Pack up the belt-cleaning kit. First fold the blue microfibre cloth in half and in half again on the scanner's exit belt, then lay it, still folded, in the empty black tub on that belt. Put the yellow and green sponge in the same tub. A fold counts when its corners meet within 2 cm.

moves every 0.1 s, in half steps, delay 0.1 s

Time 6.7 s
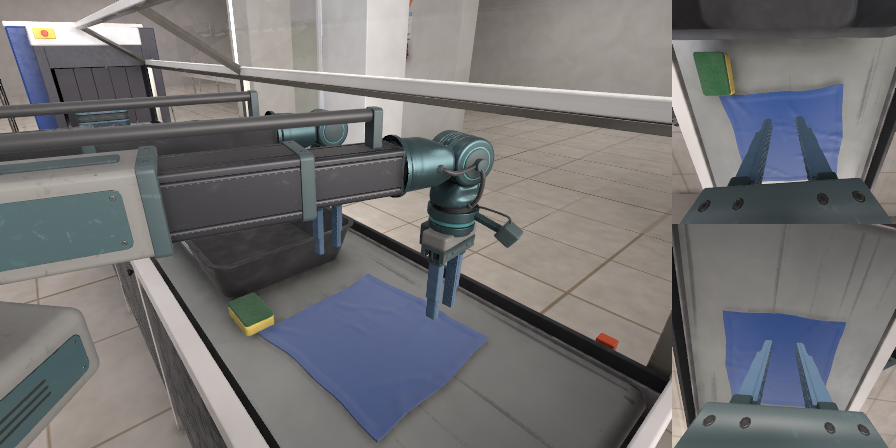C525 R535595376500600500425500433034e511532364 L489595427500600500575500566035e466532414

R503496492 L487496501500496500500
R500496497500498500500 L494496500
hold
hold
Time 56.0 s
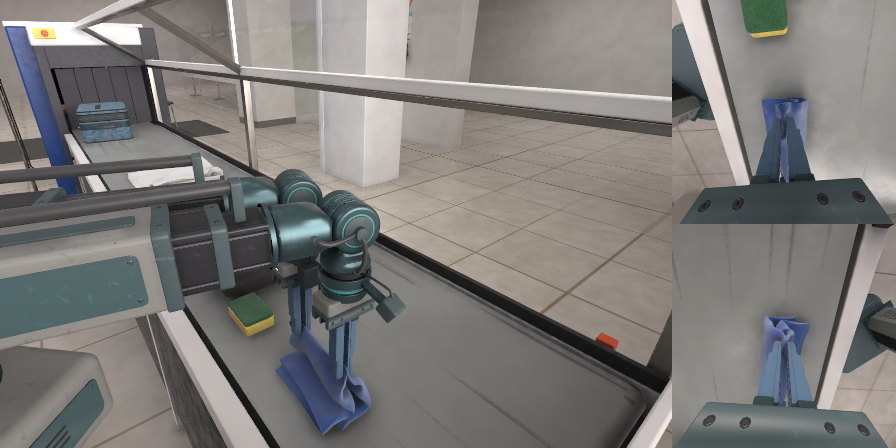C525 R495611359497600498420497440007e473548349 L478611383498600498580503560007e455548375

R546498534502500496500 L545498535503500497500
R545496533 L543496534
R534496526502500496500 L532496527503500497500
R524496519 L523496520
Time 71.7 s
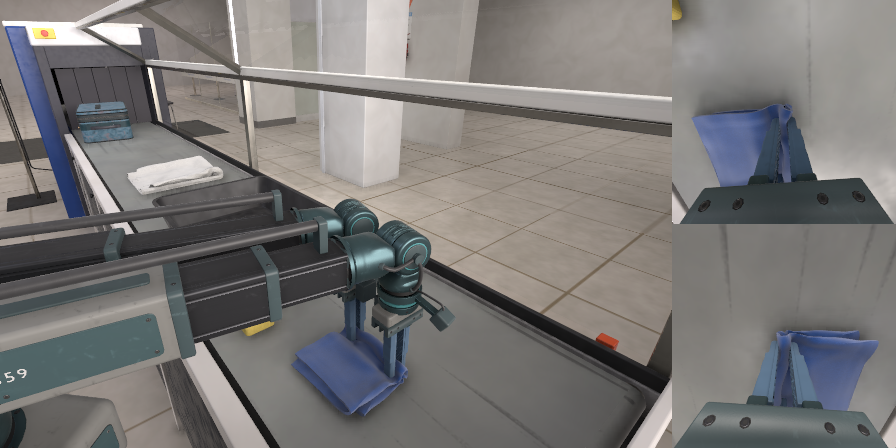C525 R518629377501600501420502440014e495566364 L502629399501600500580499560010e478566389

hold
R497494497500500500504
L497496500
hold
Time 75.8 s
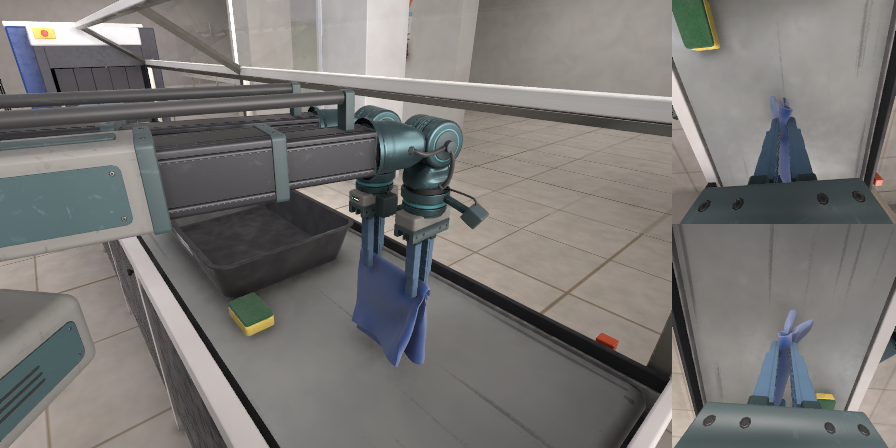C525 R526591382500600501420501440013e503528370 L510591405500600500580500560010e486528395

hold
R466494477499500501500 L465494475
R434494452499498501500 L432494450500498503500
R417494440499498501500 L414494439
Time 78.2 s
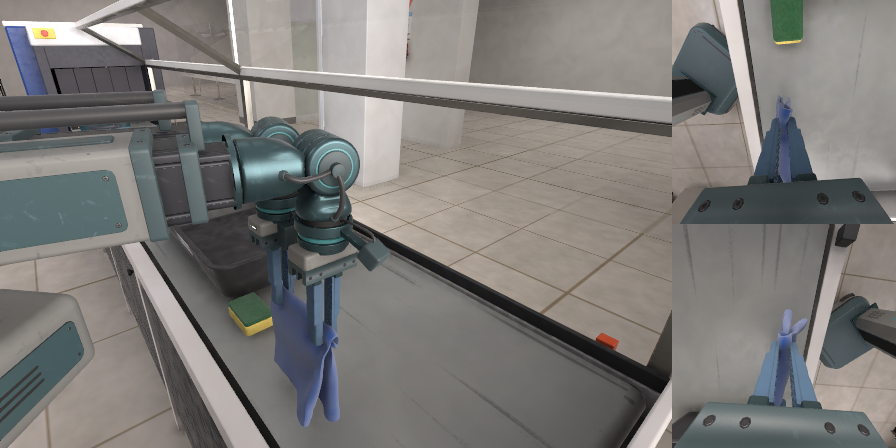C525 R489591355498600498422497438013e467528346 L472591377497600498578503562010e449528370

R499540499e501542499 L499540499e503542500
R499534499e501538499 L499534499e501538501
R497518500e501520499 L497518500e501520501
R497502500
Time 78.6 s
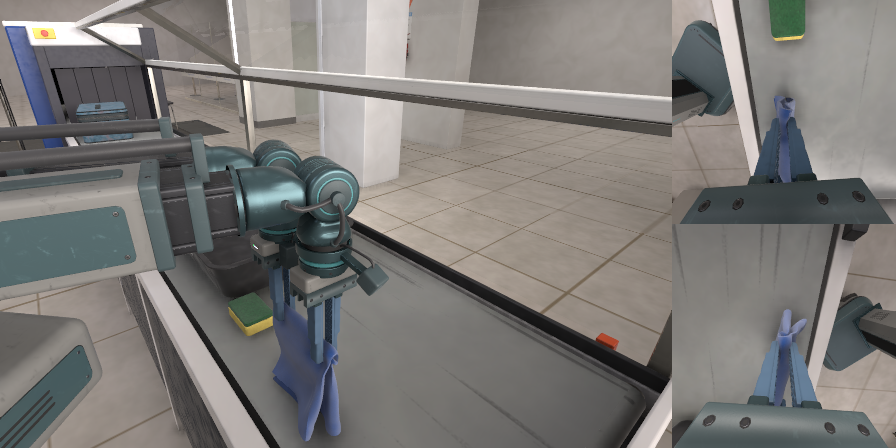C525 R489600355498600498422497438013e467537346 L472600377497600498578503562010e449537370

hold
hold
hold
R499496499
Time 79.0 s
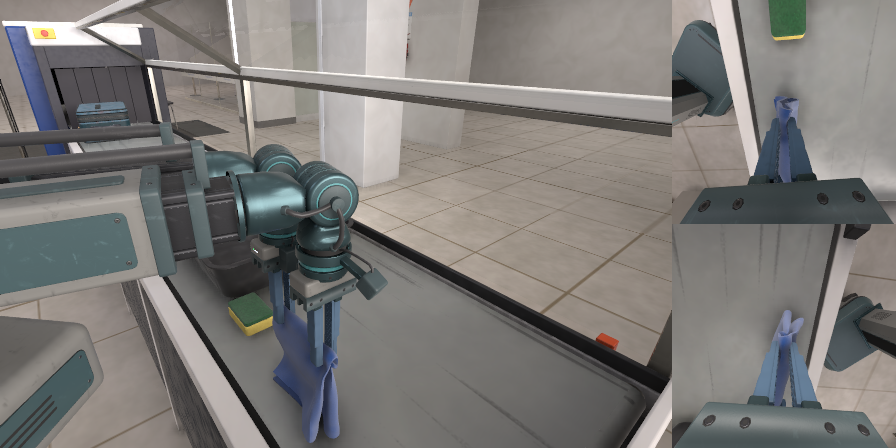C525 R489600355498600498422497438013e467537346 L472600377497600498578503562010e449537370

R500496500 L501496501
R518496514501500499500 L518496514501500499500
R541496531503500497500 L539496532502500496500
R545498533503500497500 L543498534502500496500
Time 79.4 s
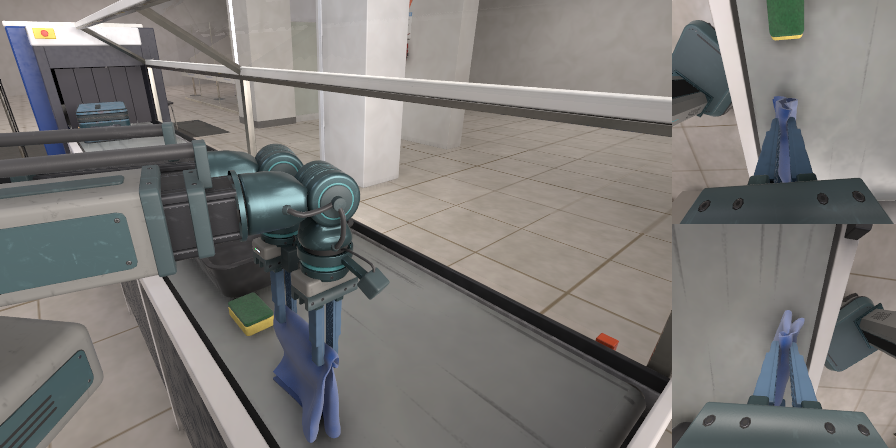C525 R490600356498600498422498438013e468537347 L473600378498600499578502562010e451537371

R532498525502500496500 L532498525503500497500
R515496514 L515496514
R504494504501500499500
L499496501
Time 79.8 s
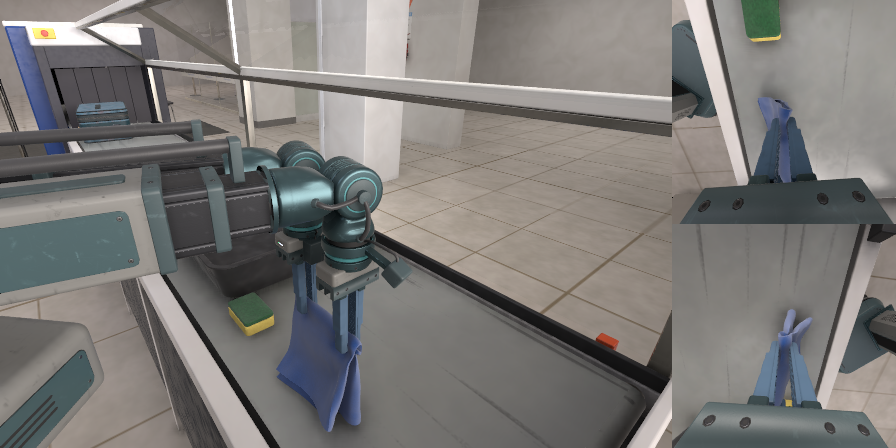C525 R498600362500600500422500438013e474537351 L481600384500600500578500562010e457537375

hold
hold
R499498499
R499508499e500512500 L499508499e500512500
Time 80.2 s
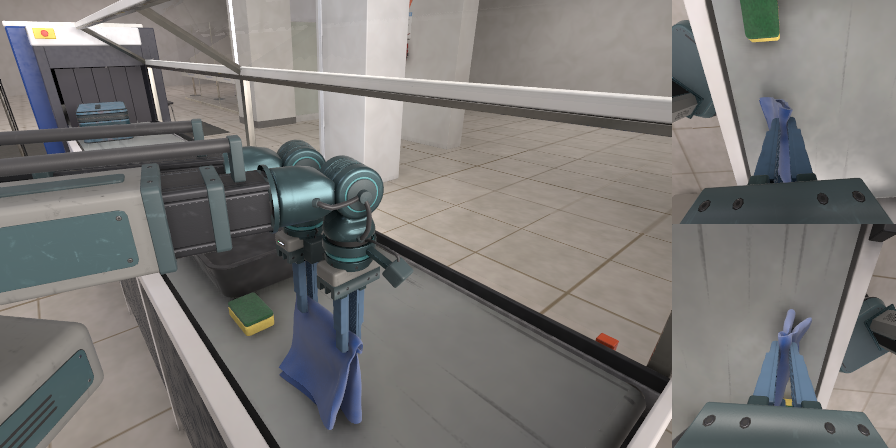C525 R498600362500600500422500438013e474537351 L481600384500600500578500562010e457537375

R499526499e500528500 L499526499e500528500
R497542500e500542500 L499542499e500542500
R497548500e500546500 L497548500e500546500
R499546499e500544500 L497546500e500544500
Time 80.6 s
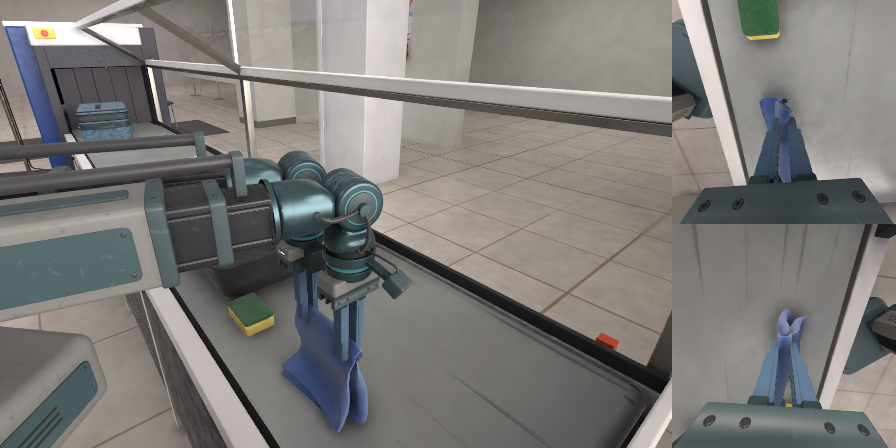C525 R498606362500600500422500438013e474543351 L481606384500600500578500562010e457543375

R499536499e501540501 L497536500e500540500
R499520499e501522501 L499520499e500522500
hold
hold
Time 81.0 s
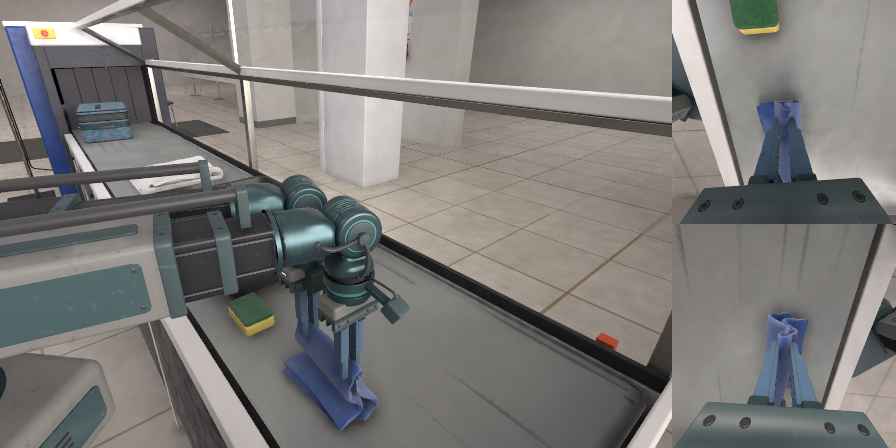C525 R498614362500600500422500438013e474551351 L481614384500600500578500562010e457551375

hold
L499496501
R500496500
R511496509 L511496509
R527496522 L527496522
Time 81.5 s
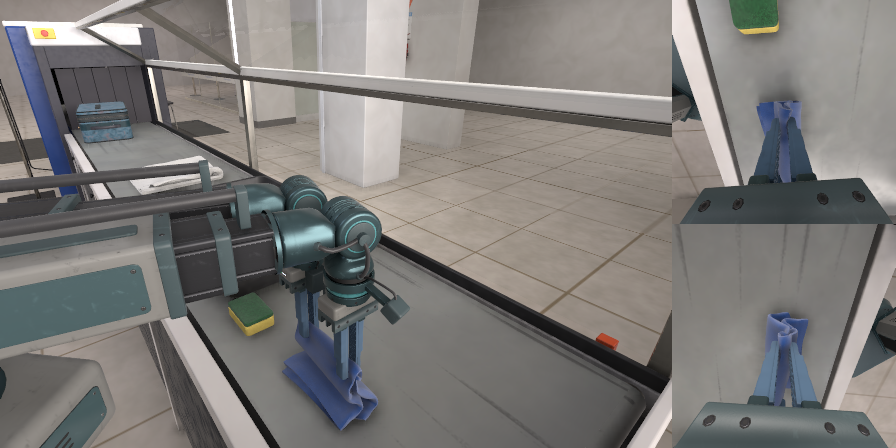C525 R498614362500600500422500438013e474551351 L481614384500600500578500562010e457551375

R539496529 L538496531
R541496531 L539496532
R534496526 L534496526
R522496518 L524498519
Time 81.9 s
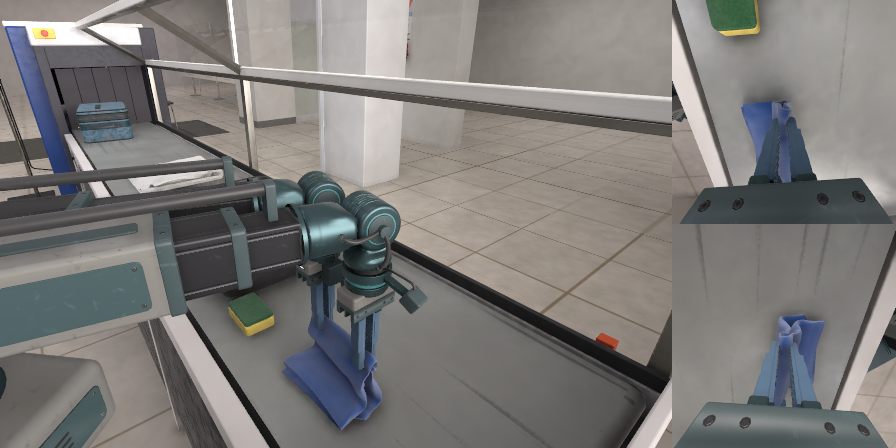C525 R506613368500600500422500438013e484550357 L489613391500600500578500562010e466550382

R511496509 L511496509
L503496503
hold
R499496499
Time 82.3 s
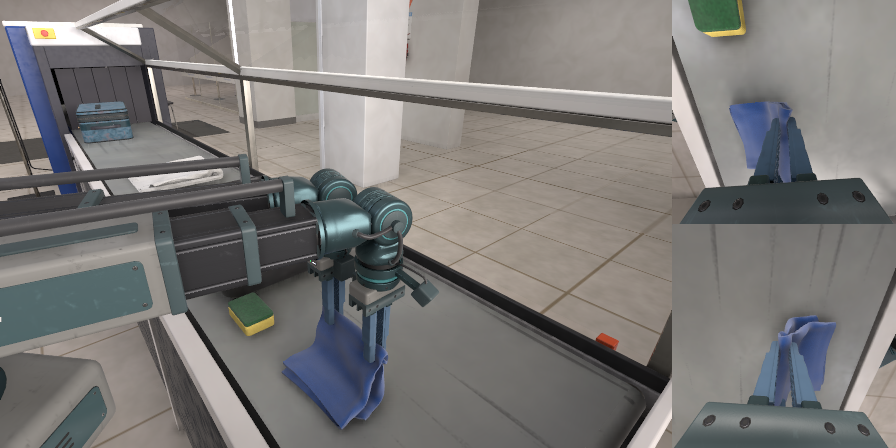C525 R509614370500600500422500438013e486551358 L492614392500600500578500562010e468551383

hold
R499502499e503506500 L499502499e499506499
R499518499e500522500 L499518499e499522499
R499536499e500536500 L497536500e499536499
R499546499e500546500 L497546500e499546499
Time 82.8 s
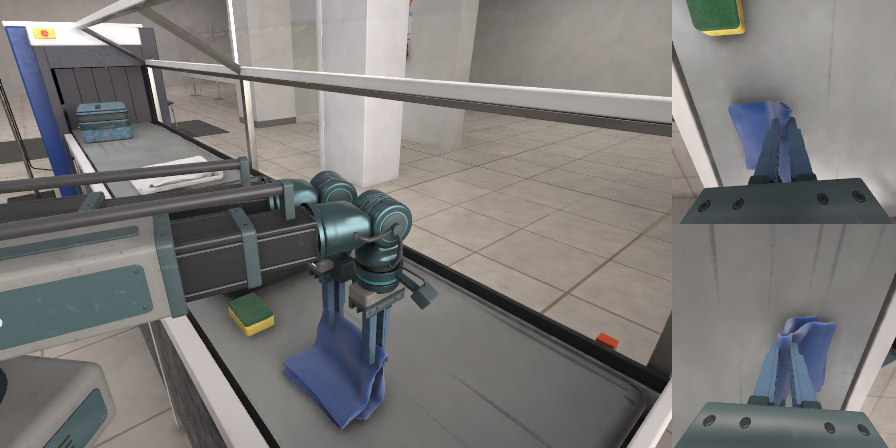C525 R509617370500600500422500438013e486555358 L492617392500600500578500562010e468555383

R499548499e500546500 L497548500e500546500
R499542499e501544501 L499542499e500544500
R499528499e501532501 L499530499e500532500
R499510499
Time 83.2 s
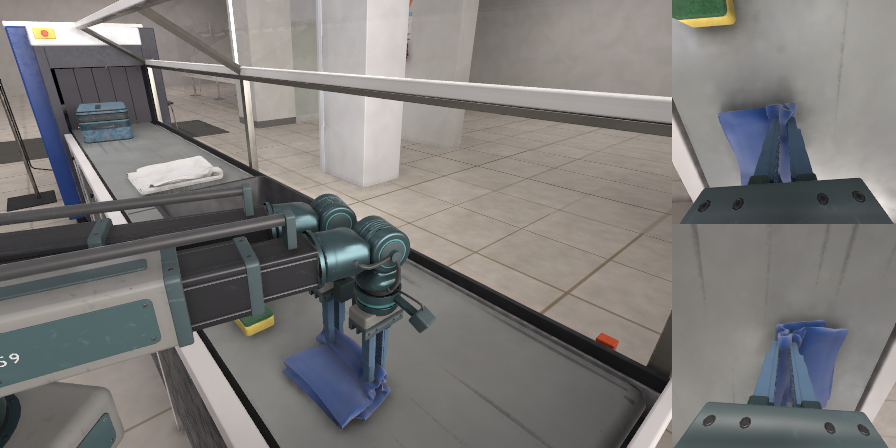C525 R509625370500600500422500438013e486562358 L492625392500600500578500562010e468562383

hold
hold
hold
R518500511500500497500 L517500517503500497500
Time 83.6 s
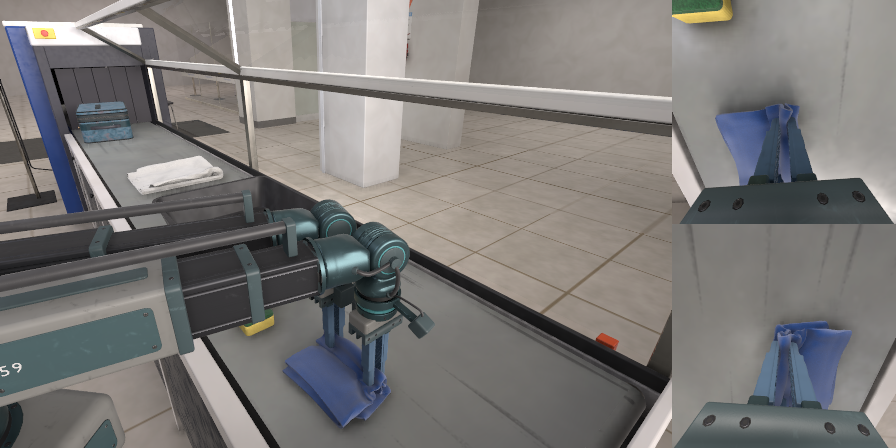C525 R509627370500600501422500438013e486564358 L492627392500600500578500562010e468564383

R537500526503500495500 L536500532506500495500
R546498534505500493500 L547498538505498493500
R546496534503500492500 L545496535505498493500
R538494528503500492500 L535496528505500493500
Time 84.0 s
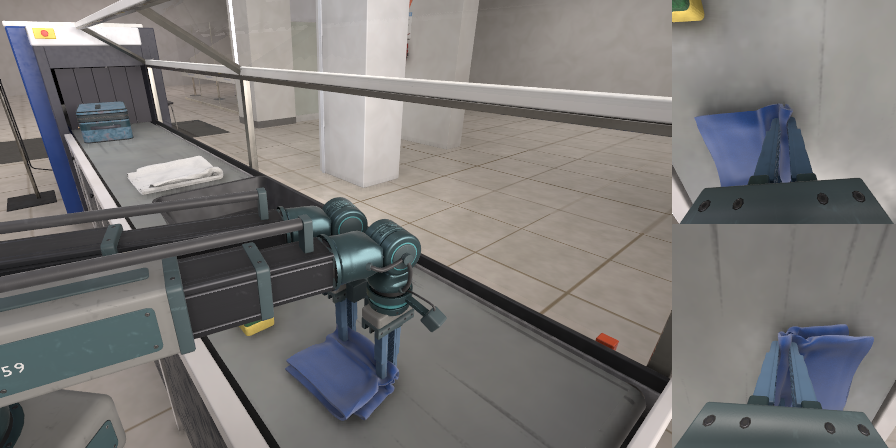C525 R516627375503600503422504438013e490564361 L499627398503600502578496562010e473564386

R526496520 L522496518
R512496511 L509496510
L501496504501500499500
R501496501
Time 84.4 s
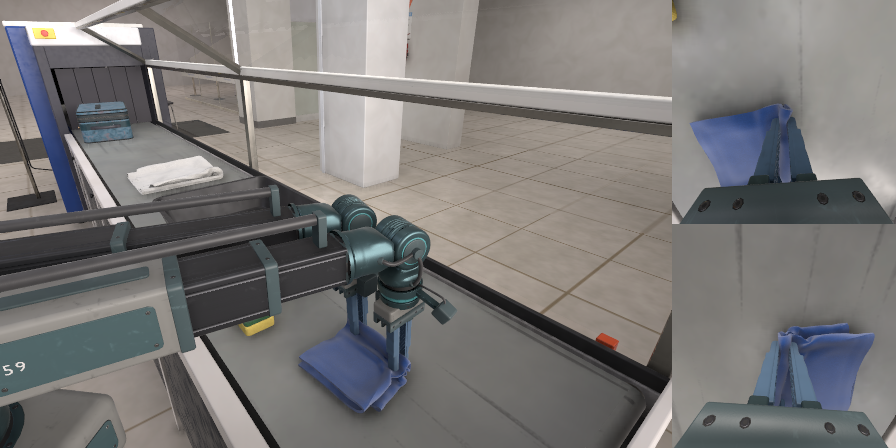C525 R520627379505600503422506438013e494564365 L504627401506600504578493562010e477564389

hold
R501496501503500497511
R503496503
R503496503
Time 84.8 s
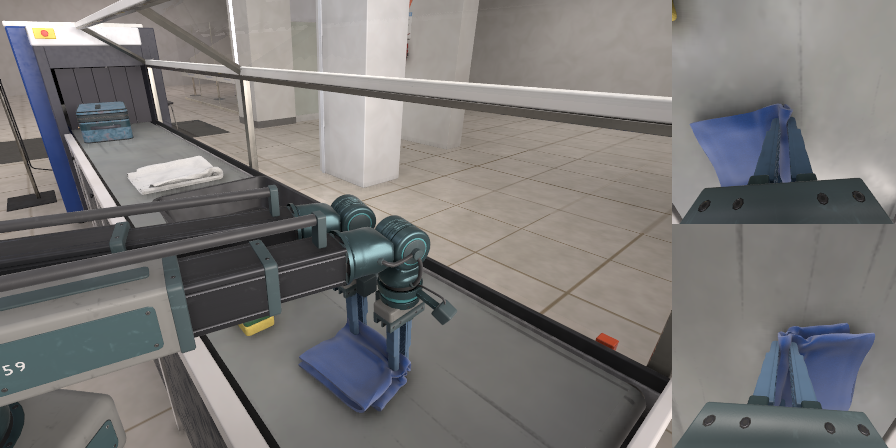C525 R520627379505600504422507438013e494564364 L504627401506600504578493562010e476564389

R504496504
R505496506
R503496503
hold
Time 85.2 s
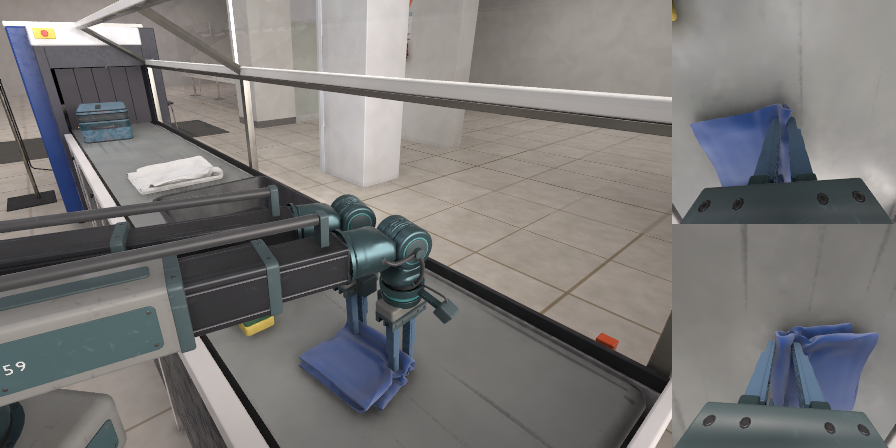C525 R522627380506600505422507438024e495564365 L504627401506600504578493562010e476564389

R500496500500498500497
hold
R500496500499500499496
hold
R500496500501500499503
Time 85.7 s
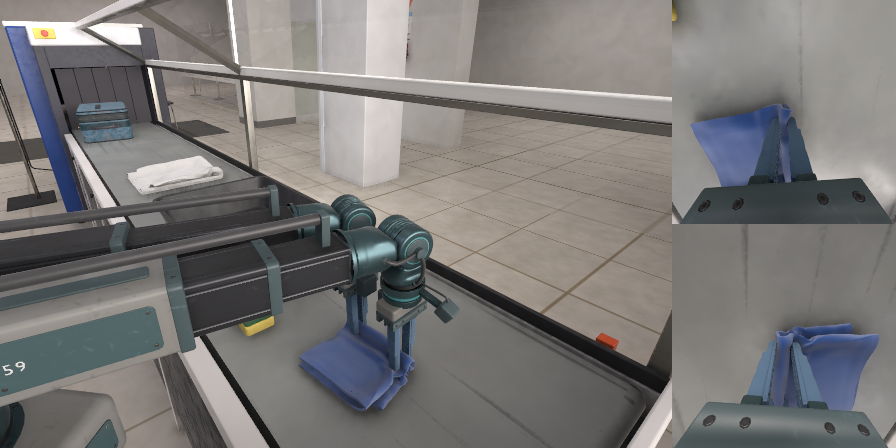C525 R522627380505600504422507438021e495564365 L504627401506600504578493562010e476564389

hold
hold
hold
hold
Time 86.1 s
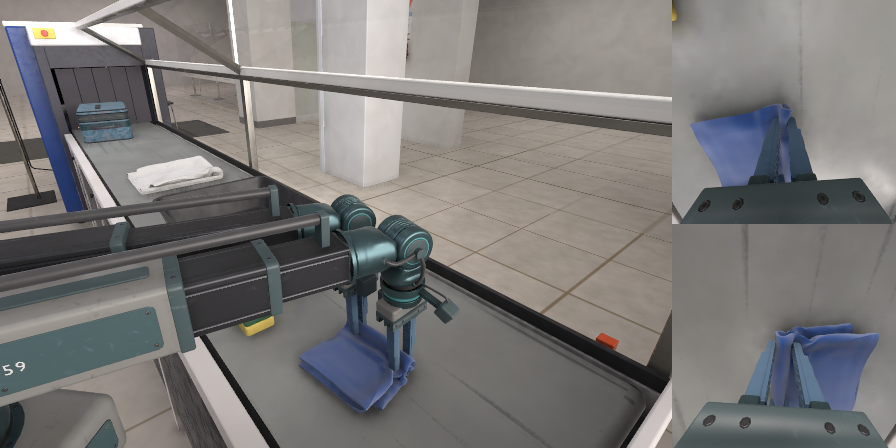C525 R522627380506600505422507438024e495564365 L504627401506600504578493562010e476564389

hold
hold
R497496500499500499494
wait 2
R499496499
R500496500500500500494
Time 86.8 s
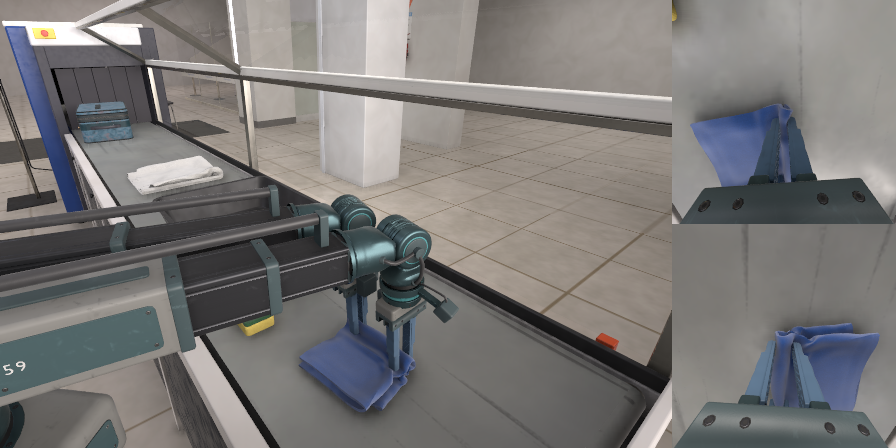C525 R522627380506600504422507438020e495564365 L504627401506600504578493562010e476564389

R500496500
R500496500500498500495
hold
R500496500501500499495
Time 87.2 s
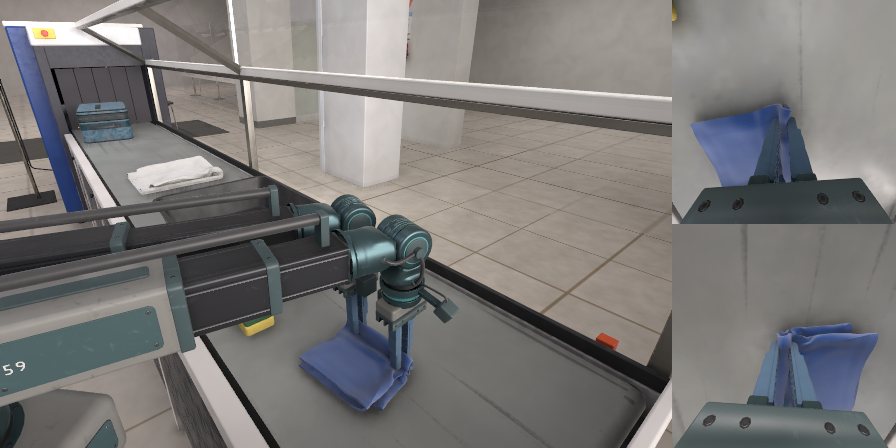C525 R521627380505600504422507438014e495564365 L504627401506600504578493562010e476564389

R499496499
hold
R497496500
R496496498499500499496
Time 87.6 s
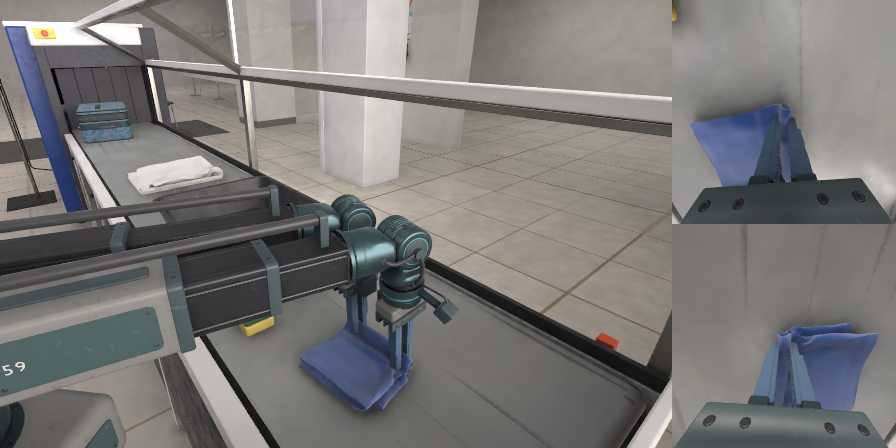C525 R521627379506600505422508438013e495564365 L504627401506600504578493562010e476564389

hold
R497496497500500500504
R496496496
R495496497
